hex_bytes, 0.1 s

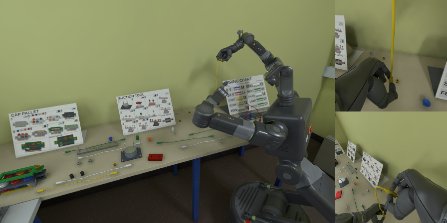R 363 244 1188, -45 77 -46, -72 0 70, 1, tips 18 35 107, 19 57 108, 7 45 62, -10 43 56, -22 42 51. L 325 551 1144, 41 81 41, 72 -1 -69, 2, tips 17 -33 107, 19 -56 109, 6 -43 74, -10 -40 66, -21 -39 59. Base. Camera 1496, -3 46 89, 100 6 0

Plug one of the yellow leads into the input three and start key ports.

800800800800800800FFF800800800800800800800800800800800800800800800800800800800800800FFF8007EB7FB80280F7FB800800800800800800800800800800800800
